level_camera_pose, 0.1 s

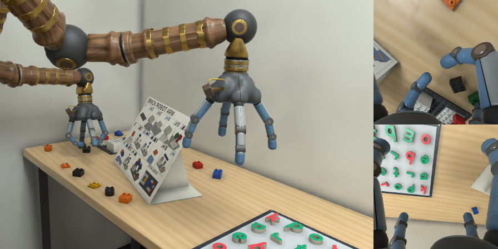R 124 272 891, 0 100 0, -9 0 100, 195, tips 0 -110 179, 109 0 179, 0 109 179, -109 0 179. L -384 489 1453, 10 97 -22, -90 0 -43, 29, tips 0 24 163, 146 0 157, 0 -24 163, -146 0 157. Base. Camera 540, 1 25 97, 100 -5 0
R531568473500600500491500600195t500500500i500500500m500500500r500500500 L404622613510597478410500457029t500500500i500500500m500500500r500500500 B500500500

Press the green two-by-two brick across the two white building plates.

L404619613510597479410500457029t500500501i501500500
